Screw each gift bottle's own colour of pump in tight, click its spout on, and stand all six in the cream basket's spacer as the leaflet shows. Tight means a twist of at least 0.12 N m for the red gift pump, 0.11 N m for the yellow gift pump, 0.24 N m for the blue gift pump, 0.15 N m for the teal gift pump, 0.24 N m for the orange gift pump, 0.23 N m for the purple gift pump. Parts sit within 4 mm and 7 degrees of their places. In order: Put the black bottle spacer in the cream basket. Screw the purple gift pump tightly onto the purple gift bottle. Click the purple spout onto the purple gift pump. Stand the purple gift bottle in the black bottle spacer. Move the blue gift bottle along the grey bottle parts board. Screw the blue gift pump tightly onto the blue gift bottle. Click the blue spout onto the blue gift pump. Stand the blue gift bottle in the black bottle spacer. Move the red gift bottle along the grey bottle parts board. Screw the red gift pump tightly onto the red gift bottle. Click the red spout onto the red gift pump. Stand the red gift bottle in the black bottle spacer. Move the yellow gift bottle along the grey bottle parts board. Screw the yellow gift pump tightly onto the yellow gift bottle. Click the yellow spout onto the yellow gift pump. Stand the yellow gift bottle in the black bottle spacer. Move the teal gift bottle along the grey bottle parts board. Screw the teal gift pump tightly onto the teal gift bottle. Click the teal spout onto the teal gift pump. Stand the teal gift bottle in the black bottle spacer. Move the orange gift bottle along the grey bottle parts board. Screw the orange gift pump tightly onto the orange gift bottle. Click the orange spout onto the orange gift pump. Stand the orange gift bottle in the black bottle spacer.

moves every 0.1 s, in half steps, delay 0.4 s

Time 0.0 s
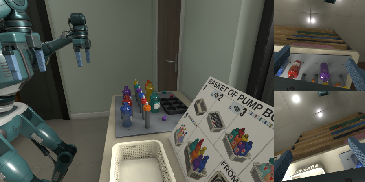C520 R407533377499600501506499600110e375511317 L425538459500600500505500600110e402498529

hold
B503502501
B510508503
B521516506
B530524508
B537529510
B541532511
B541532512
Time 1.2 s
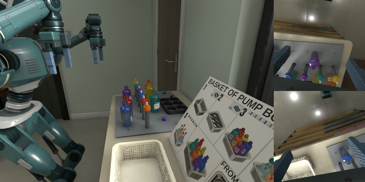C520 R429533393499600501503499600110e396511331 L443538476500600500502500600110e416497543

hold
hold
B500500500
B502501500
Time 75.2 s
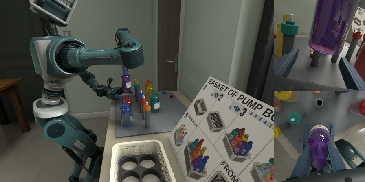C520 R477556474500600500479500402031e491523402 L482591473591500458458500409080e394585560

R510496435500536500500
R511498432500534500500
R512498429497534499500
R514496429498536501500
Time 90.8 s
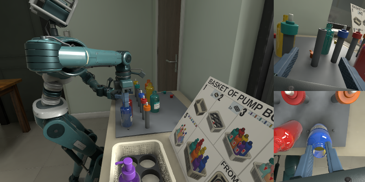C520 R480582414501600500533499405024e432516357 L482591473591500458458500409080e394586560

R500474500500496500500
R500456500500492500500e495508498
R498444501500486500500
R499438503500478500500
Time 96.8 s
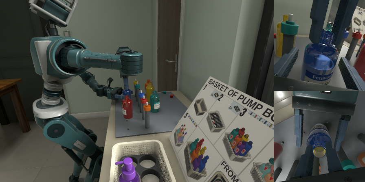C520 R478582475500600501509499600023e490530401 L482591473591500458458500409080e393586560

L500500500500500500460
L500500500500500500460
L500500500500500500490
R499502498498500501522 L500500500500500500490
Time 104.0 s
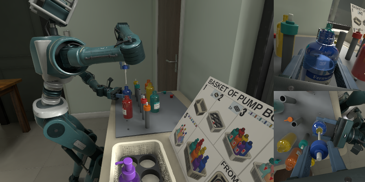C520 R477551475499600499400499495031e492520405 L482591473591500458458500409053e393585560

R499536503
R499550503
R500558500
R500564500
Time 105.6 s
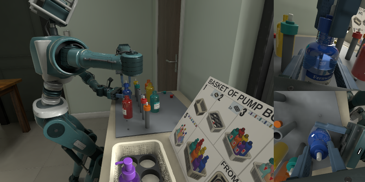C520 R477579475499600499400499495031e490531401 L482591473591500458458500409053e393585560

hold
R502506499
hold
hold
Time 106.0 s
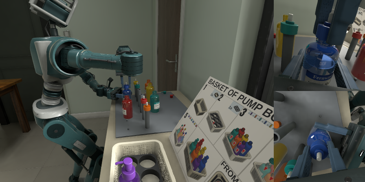C520 R477581475499600499400499495031e490531401 L481591473591500458458500409053e394586560

R502506499500524500500
R502506499500552500500
R502506499500578500500
R502506499500596500500
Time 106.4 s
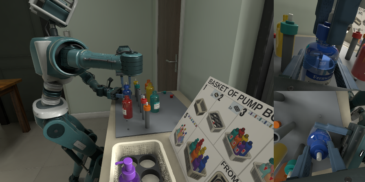C520 R477581475499600499400499495031e490531401 L481591473591500458458500409053e394586560

R500506500500604500500
R500506500500608500500
R500506500500610500500e499498498
R500506500500608500500
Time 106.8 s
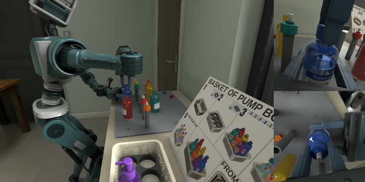C520 R477581475499600500407499536031e490531401 L481591473591500457457500409053e394586560

R501506502500608500500
R501506502500606500500
R499506503502608499500
R499506503502608499500
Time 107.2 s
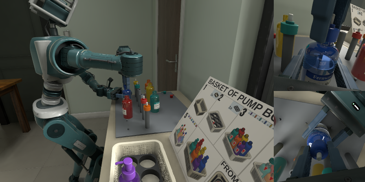C520 R478581475499600500459500591031e490532401 L481591473591500458458500409053e393585560

R499506503500606500500e502498499
R501506502500608500500
R501506502502608499500
R499506503502608499500
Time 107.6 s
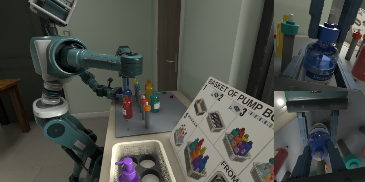C520 R478581475499600501526500597031e490532401 L481591473591500458458499409053e393585560

R499506503500608500500
R501504502500608500500
R501504502500606500500
R501504502500608500500e500498500
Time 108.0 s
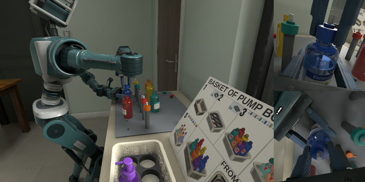C520 R478581475500600501586500550031e490532401 L481591473591500458458499409053e393586560

R501504502500608500500
R501504502500608500500
R502504499500608500500
R503504501500606500500
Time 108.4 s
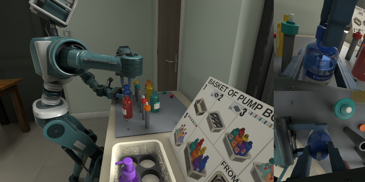C520 R478581474500600500594500466031e490533401 L482591473591500458458499409053e394586560

R501504502500608500500e501498502
R501504502500608500500
R503504501500610500500
R502504499500608500500
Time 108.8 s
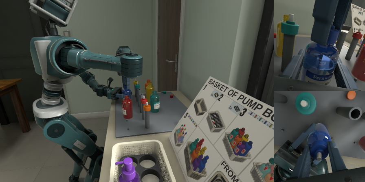C520 R477581474500600500542500409031e490533401 L482591473591501458458499409053e393585560

R502504499500608500500
R502504499500604500500
R502504499500588500500
R502504499500566500500e500496500
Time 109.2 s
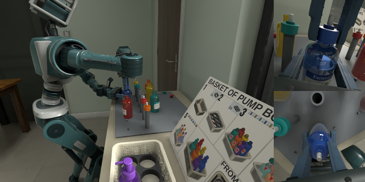C520 R477582475500600499466499406031e490533401 L482591473591501458458500409053e394586560

R502504499500538500500
hold
hold
hold
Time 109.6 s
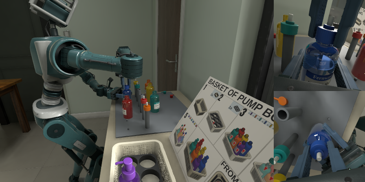C520 R477582475500600499414500448031e490534401 L482591473591500458458500409053e394585560

R502502499500500500515
R502502499500500500509
hold
R500500500500498500500
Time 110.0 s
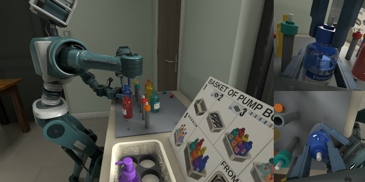C520 R477582475500600499409500458031e490533401 L482591473591500458458500409053e394586560

R500498500500478500500
R500500500500452500500
R500500500500424500500
R500500500500404500500
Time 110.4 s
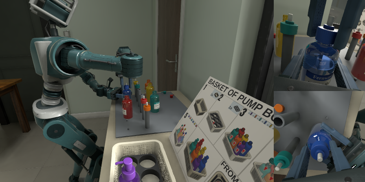C520 R477582475500600499409499458040e490533401 L481591473591500457457500409053e394586560

R498500501500396500500
R498502501500396500500
R500500500500396500500e500494500
R500500500500396500500
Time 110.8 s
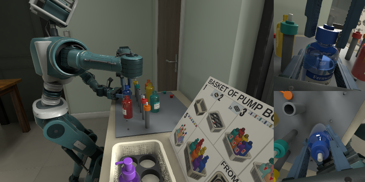C520 R477582475500600499435500424040e490533401 L481591473591500458458500409053e394586560

R500500500500392500500
R500500500500394500500
R500498500500394500500
R500500500500396500500e500494500
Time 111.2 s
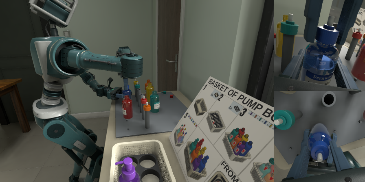C520 R477582475500600499506499400040e490533401 L482591473591500458458500409053e394586560

R500500500500394500500
R500500500500396500500
R500500500500394500500
R500500500500394500500
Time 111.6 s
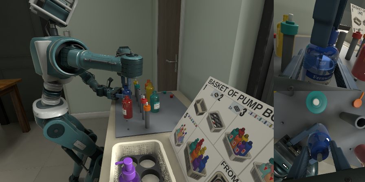C520 R477582475501600500575499434040e490533401 L482591473591500458458500409053e394586560

R500498500500394500500
R500500500500394500500
R500500500501394502500e500494496
R500500500501394502500
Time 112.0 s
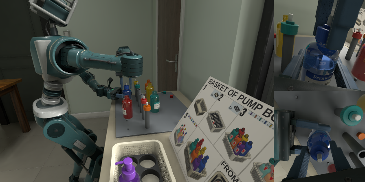C520 R478582475501600500600499504040e490532401 L482591473591500458458500409053e393585560

R500500500500394500500
R500500500500394500500
R500500500500396500500
R500500500500394500500
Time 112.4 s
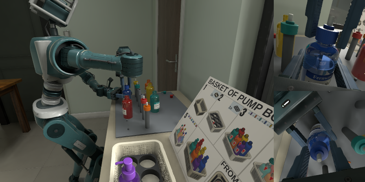C520 R478582475500600501568499573040e490532401 L482591473591500458458500409053e393585560

R500500500500394500500e500494500
R500500500500396500500
R500500500500414500500
R500502500500434500500
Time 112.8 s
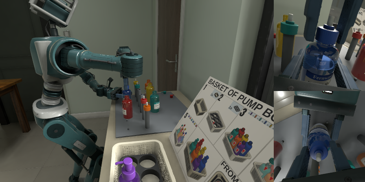C520 R478582475499600501497499600040e490532401 L482591473591500458458500409053e394586560

R500500500500464500500
R500500500500488500500
hold
R500500500500500500460
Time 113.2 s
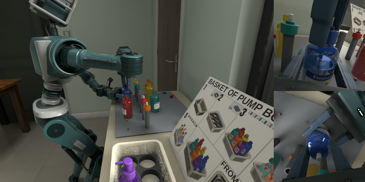C520 R478582475499600500435499576040e490532401 L482591473591500458458500409053e393585560

hold
hold
hold
hold
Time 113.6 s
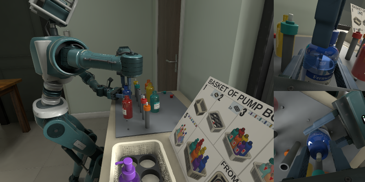C520 R478582475499600500427499568040e490532401 L482591473591500458458500409053e393585560

hold
R500500500500524500500
R500502500500550500500
R500502500500574500500
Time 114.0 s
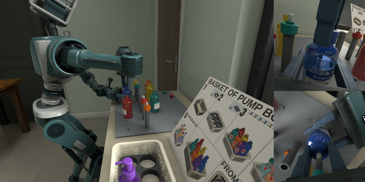C520 R478582475499600500427499568031e490532401 L481591473591500458458500409053e393585560

R500502500500590500500
R500502500500598500500e500496500
R500502500500600500500
R500502500500602500500
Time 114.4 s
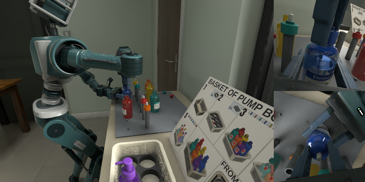C520 R478582475499600500445499584031e490532401 L481591473591500458458500409053e393585560

R500502500500600500500
R500502500500600500500
R500502500500600500500
R500502500500600500500e500496500
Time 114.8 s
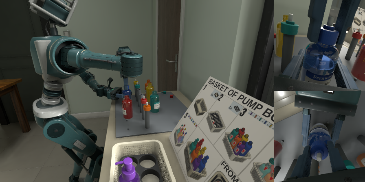C520 R478582475499600500515500599031e490532401 L481591473591500458458500409053e393585560

R500502500500600500500
R501502502500602500500
R501502502500600500500
R501504502500600500500
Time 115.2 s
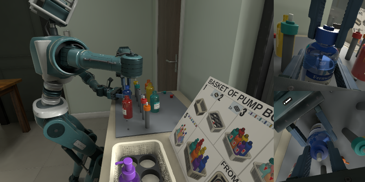C520 R478582475500600501578500563031e490533401 L482591473591500458458500409053e393585560

R501504502500602500500
R501504502500600500500e501498502
R501502502500598500500
R501504502500582500500
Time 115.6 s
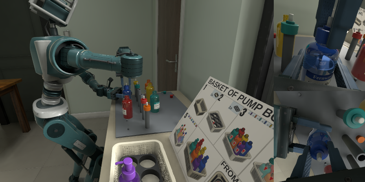C520 R478582474500600500600500494031e490533401 L482591473591500458458499409053e393585560

R501504502500568500500
R503502501500566500500
R502502499500570500500
R502502499500570500500
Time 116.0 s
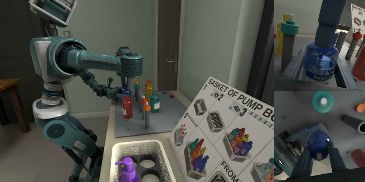C520 R477582474500600500571499430031e490533401 L482591473591500458458499409053e394586560

R500502500500566500500
R499502503500560500500 L503500501500496500500
R499502503500558500500
R499502503500554500500e502494499
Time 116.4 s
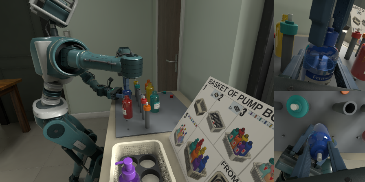C520 R477582474500600499531499405031e490533401 L481591473590500456456500410052e394585561

R499502503502550499500
R499502503502546499500
R499502503501538502500
R499502503501524502500 L503500501
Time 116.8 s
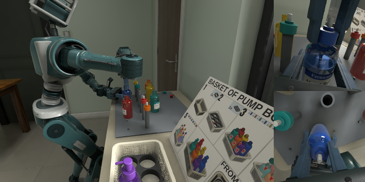C520 R477582474501600499490499400031e490534401 L481591473590500456456499410052e393586561

hold
hold
R499502503502502499514
R501502502502502499509
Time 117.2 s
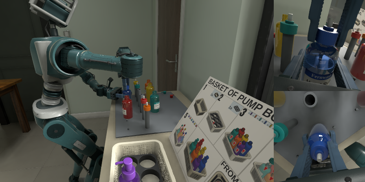C520 R477582474500600499463499407031e490533401 L481591473590500456456499410052e394586561

hold
hold
R500500500
hold
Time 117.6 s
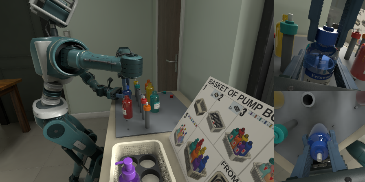C520 R477582475500600499461499408031e490533401 L481591473590500457457499410052e393586561

hold
hold
R500492500500496500500
R500482500500490500500
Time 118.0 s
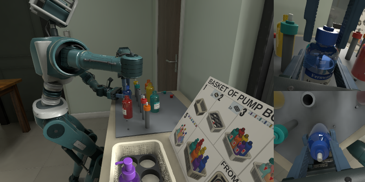C520 R477583475501600499461500408040e490533401 L481591473591500458458500409052e394586560

R501472502500484500500
R501464502498478501500
R503458501500472500500
R507458496500468500500
